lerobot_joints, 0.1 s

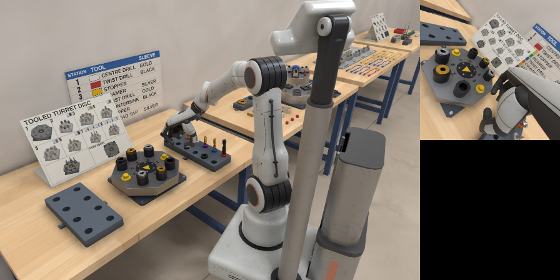R joints 39 7 116 33 47 -93, 537 -237 118, 1 0 -100, 98 18 1, 26, tips 24 34 155, 24 99 156, 9 62 105, -14 57 93, -30 56 84. Torso joints 449. Base. Camera -131 803 855, 39 -78 -50, -89 -45 1
{"j1.pos": 39.1, "j2.pos": 6.5, "j3.pos": 116.0, "j4.pos": 33.3, "j5.pos": 46.9, "j6.pos": -92.7, "grip.pos": 19, "thumb_x.pos": 23.7, "thumb_y.pos": 33.7, "thumb_z.pos": 154.5, "index_x.pos": 23.5, "index_y.pos": 99.2, "index_z.pos": 155.8, "middle_x.pos": 9.2, "middle_y.pos": 61.8, "middle_z.pos": 104.8, "ring_x.pos": -13.9, "ring_y.pos": 56.5, "ring_z.pos": 93.5, "little_x.pos": -30.0, "little_y.pos": 55.5, "little_z.pos": 84.3, "t1.pos": 449.0, "forward.pos": 0.0, "left.pos": 0.0, "turn_left.pos": 0.0}

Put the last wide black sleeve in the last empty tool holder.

{"j1.pos": 45.6, "j2.pos": 7.1, "j3.pos": 115.6, "j4.pos": 31.5, "j5.pos": 51.5, "j6.pos": -98.9, "grip.pos": 19, "thumb_x.pos": 23.5, "thumb_y.pos": 34.5, "thumb_z.pos": 154.6, "index_x.pos": 23.4, "index_y.pos": 99.3, "index_z.pos": 155.8, "middle_x.pos": 9.2, "middle_y.pos": 61.9, "middle_z.pos": 104.4, "ring_x.pos": -14.0, "ring_y.pos": 56.5, "ring_z.pos": 93.4, "little_x.pos": -29.8, "little_y.pos": 55.6, "little_z.pos": 84.0, "t1.pos": 448.9, "forward.pos": -0.1, "left.pos": -0.2, "turn_left.pos": 0.0}
